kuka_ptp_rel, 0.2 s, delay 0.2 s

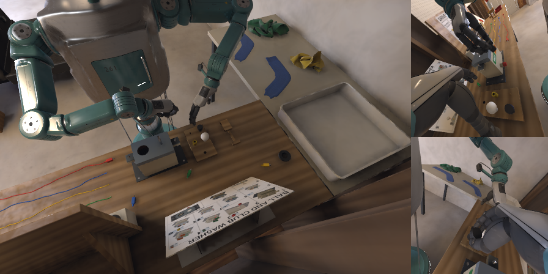R joints 69 14 -75 102 84 -62 -1, 326 102 217, -27 9 -96, 8 99 7, 23, tips 15 28 124, 24 66 125, 7 66 125. L joints 61 83 -77 132 79 -39 -9, 352 248 179, 2 -3 -100, -57 82 -4, 96, tips 15 22 117, 21 -115 119, 4 -116 120. Torso joints 369. Base. Camera 852 53 863, -47 21 -86, 40 92 0

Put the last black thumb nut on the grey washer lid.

R: PTP_REL {A1 0.55, A2 0.68, A3 1.80, A4 -3.23, A5 6.02, A6 -5.68, A7 -12.09}
R: GRIP(7.8)
L: PTP_REL {A1 -1.04, A2 -1.04, A3 -0.73, A4 -1.23, A5 -0.09, A6 0.25, A7 -2.26}
